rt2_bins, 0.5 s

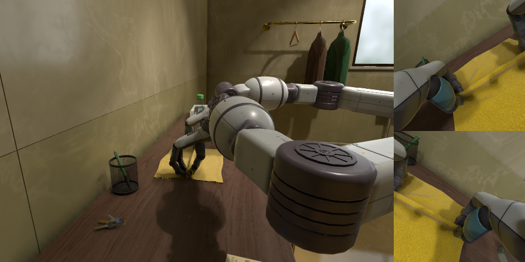R 830 417 36, 3 3 -100, 67 74 4, 0, tips 22 42 154, 32 61 155, 7 61 153. L 661 565 20, 3 1 -100, -67 -74 -3, 3, tips 23 -48 151, 29 -69 153, 6 -72 151. Camera 22 978 387, 79 -55 -28, -57 -82 0

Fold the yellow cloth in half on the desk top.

0 127 127 135 128 128 126 255 128 128 128 128 128 128 128 128 128 129 129 147 128 127 124 255 128 125 127 128 131 127 128 131 128
